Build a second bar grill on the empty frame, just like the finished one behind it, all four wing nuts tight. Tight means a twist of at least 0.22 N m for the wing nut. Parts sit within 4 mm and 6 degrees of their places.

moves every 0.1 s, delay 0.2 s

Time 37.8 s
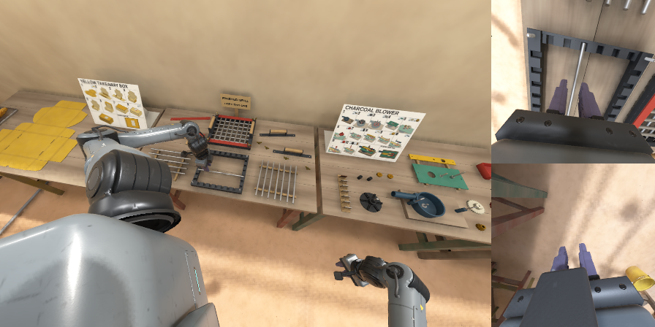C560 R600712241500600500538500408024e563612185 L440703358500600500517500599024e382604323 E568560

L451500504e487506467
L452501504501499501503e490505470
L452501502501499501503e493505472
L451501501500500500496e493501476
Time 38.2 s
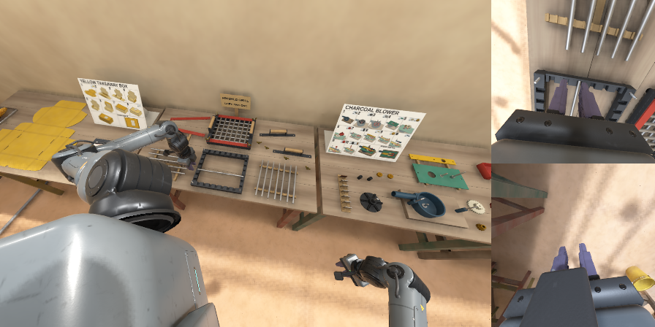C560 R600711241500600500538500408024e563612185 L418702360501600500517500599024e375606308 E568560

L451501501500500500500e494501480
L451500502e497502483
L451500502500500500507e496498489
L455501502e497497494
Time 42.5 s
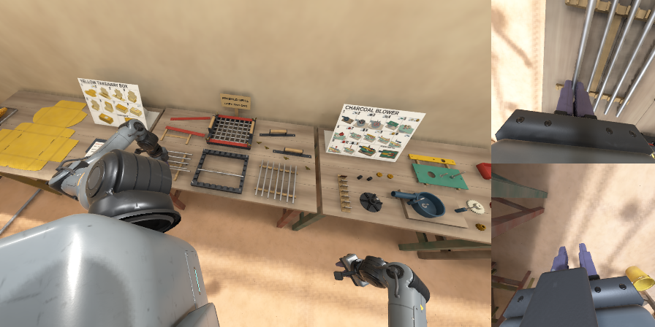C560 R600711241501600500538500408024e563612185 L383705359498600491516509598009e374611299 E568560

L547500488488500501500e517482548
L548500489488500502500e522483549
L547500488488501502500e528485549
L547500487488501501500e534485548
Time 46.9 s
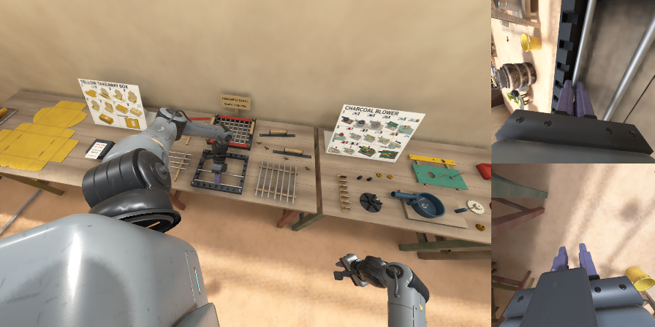C560 R600712241501600500538500408024e563612185 L455718340489577437513564575009e429609351 E568560

L500503498e502500502
L500500499500500500500
hold
hold
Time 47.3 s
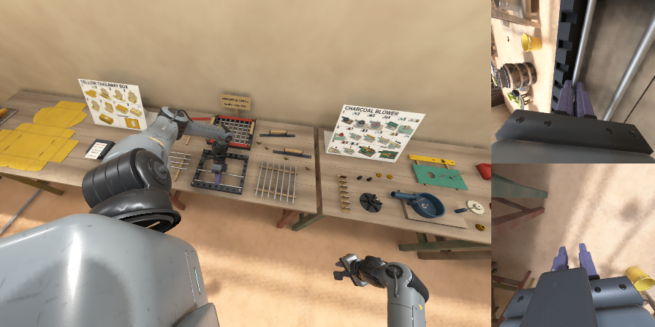C560 R600712241500600500538500408024e563613185 L455718340489576436513565575009e430609352 E568560

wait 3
L500500499500500500515
L500500498500500500504
hold
hold
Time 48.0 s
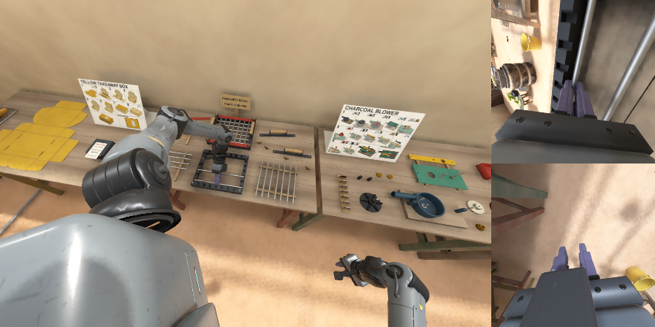C560 R600712241500600500538500408024e563612185 L455718340489577437513564575009e430608352 E568560

hold
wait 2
L500499500
L501496503
L501490506
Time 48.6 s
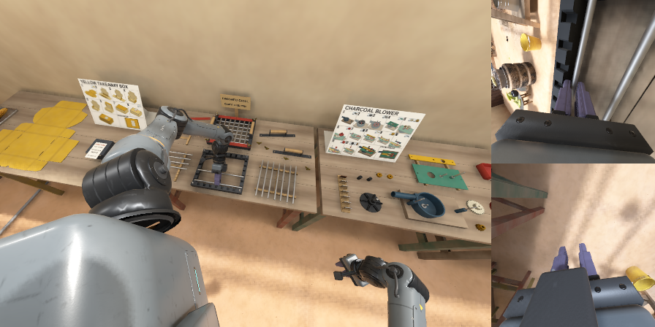C560 R600712241500600500538500408024e563612185 L455718340489577437513564576013e429608352 E568560

L501485509500500500503e501486507
L500479507e497479509
L499473503500500500504
L490476503502500500500
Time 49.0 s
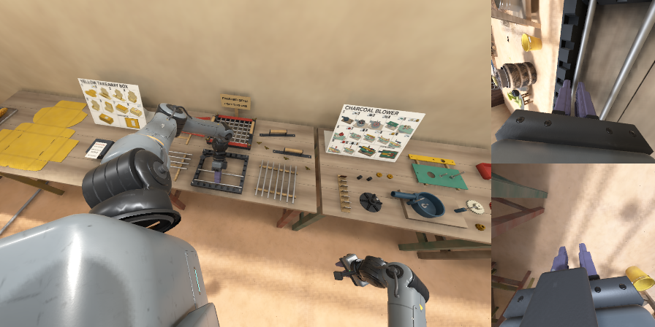C560 R600712241501600500538500408024e563612185 L456715342489576436513564575013e429605354 E568560

L478483507505500499500
L467490510507500498500
L461497513509499498500
L458501514510499498500
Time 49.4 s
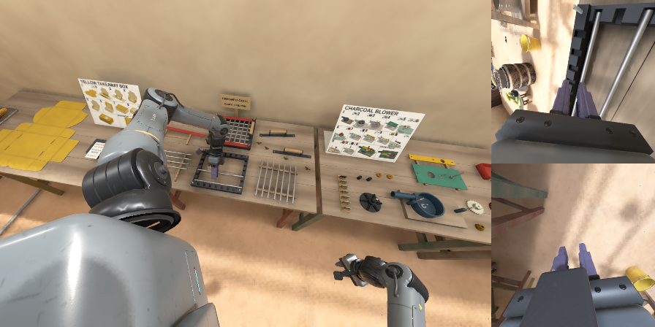C560 R600712241500600500538500408024e562612185 L453706344489578439513562577017e422592357 E568560

L456502515511500498503
L456501515511500498500
L456501514511500498504
L456501514511500498500
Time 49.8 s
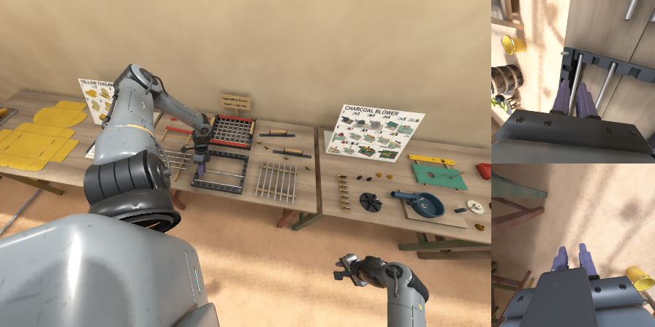C560 R600712241500600500538500408024e562612185 L433705351492587452514549586017e417576358 E568560

L456501515511500498500
L456501514511500498500
L455501513511500498500
L455501513511500498500
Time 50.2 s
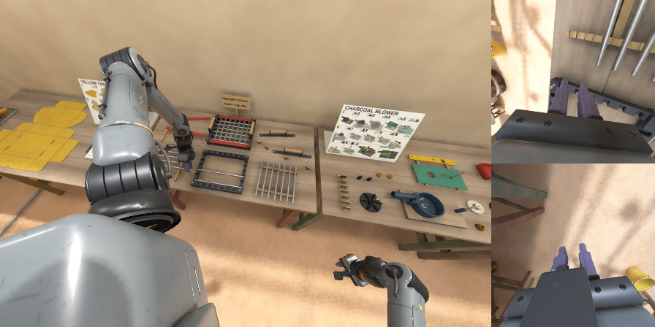C560 R600712241500600500538500408024e562612185 L416705356494593465515536592021e416565358 E568560

L455501513511500497500
L456501513511500498505
L457500514511500498503
L463502513510500498500
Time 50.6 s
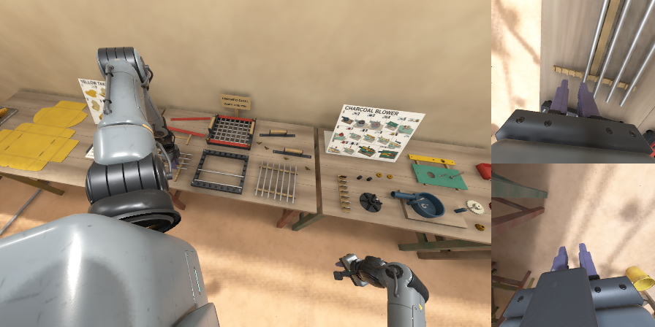C560 R600712241500600500538500408024e562612185 L393705362497598483516518597021e415564357 E568560

L470506510509500498500
L479511507507500499500
L487516504
L494515502
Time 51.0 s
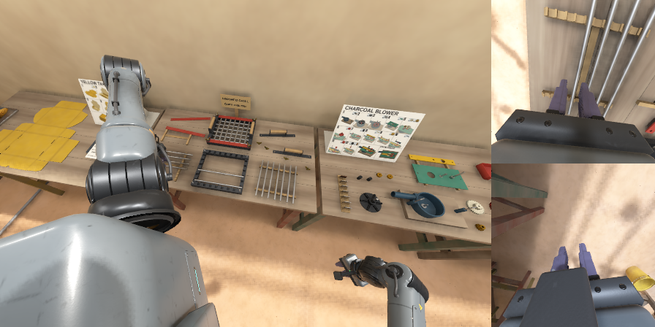C560 R600712241500600500538500408024e563612185 L377707368500600497516503599024e412570356 E568560

L498512501
L500507501
hold
hold
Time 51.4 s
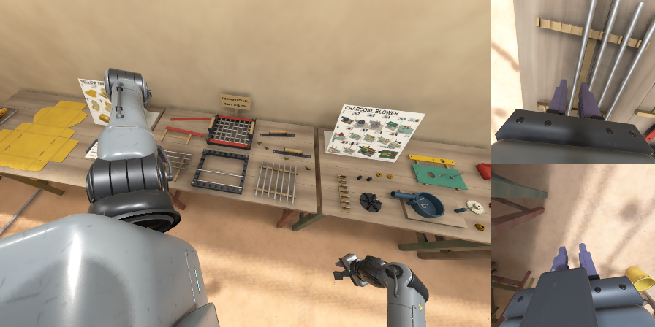C560 R600712241500600500538500408024e562612185 L373713369500600500516500599024e410578355 E568560

L499504501
L499508501
L499510501
L499510501
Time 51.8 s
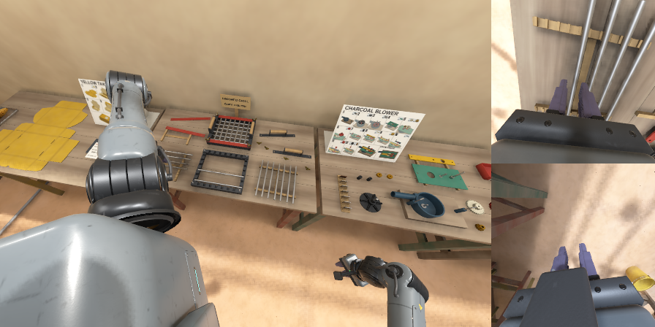C560 R600712241500600500538500408024e562612185 L373714369500600500516500599024e409579355 E568560

L500509501
L500507500
hold
L500501500
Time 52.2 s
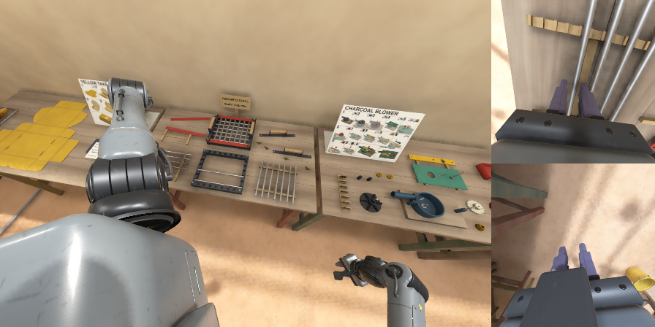C560 R600712241500600500538500408024e562612185 L373718369500600500516500599024e408583353 E568560

L500500500500499500476
hold
hold
hold
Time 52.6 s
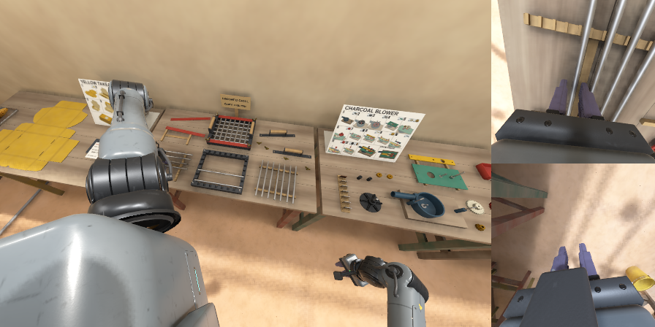C560 R600712241500600500538500408024e563612185 L373719370500600500516500599024e408584353 E568560

hold
hold
hold
hold
